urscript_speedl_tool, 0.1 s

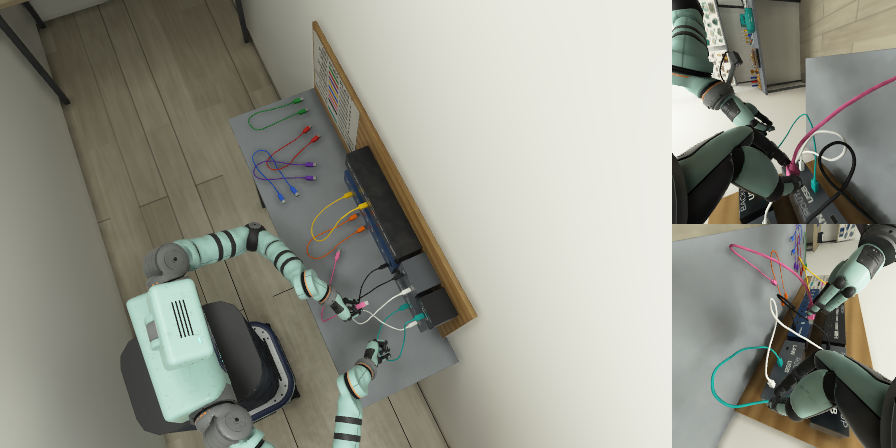R 185 1550 171, 71 71 2, -4 0 100, 0, tips 13 32 104, 13 47 106, 6 36 62. L 99 1534 304, 70 64 31, -38 -3 92, 4, tips 14 -27 104, 15 -49 106, 6 -38 53. Base. Camera 2576, 2 94 35, 100 -2 0

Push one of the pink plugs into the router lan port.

speedl(in_tool([0.000, 0.000, 0.000, 0.00, 0.00, 0.00]), a=5) # right
rq_move(255) # right
set_thumb([0.000, 0.000, 0.000]) # right
set_index([0.000, 0.000, 0.000]) # right
set_middle([0.000, 0.000, 0.000]) # right
speedl(in_tool([-0.031, -0.002, 0.155, 0.00, 0.00, 0.00]), a=5) # left
rq_move(255) # left
set_thumb([0.000, 0.000, 0.000]) # left
set_index([0.000, 0.000, 0.000]) # left
set_middle([0.000, 0.000, 0.000]) # left
set_base([0.000, 0.000, 0.00])
